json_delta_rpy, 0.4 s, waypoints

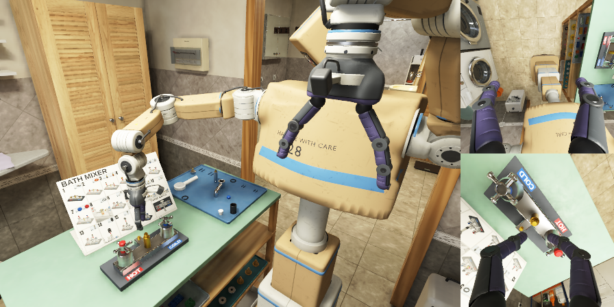R 368 -475 170, 1 0 -100, 67 74 0, 34, tips 0 -25 146, 0 25 146. L 385 119 596, 1 0 -100, 0 -100 0, 126, tips 0 75 146, 0 -74 147. Base. Camera 740 215 759, -72 -57 -40, -63 78 1

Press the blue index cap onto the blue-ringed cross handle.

{"right": {"position": {"x": -147.0, "y": -5.4, "z": -9.4}, "rotation": {"roll": 0.3, "pitch": 0.4, "yaw": 4.9}, "index": {"index_x": 0.0, "index_y": -0.3, "index_z": 0.0}}, "left": {"position": {"x": 1.0, "y": 0.7, "z": -0.4}}, "base": {"forward": -0.1, "left": 0.0, "turn_left": 0.0}}
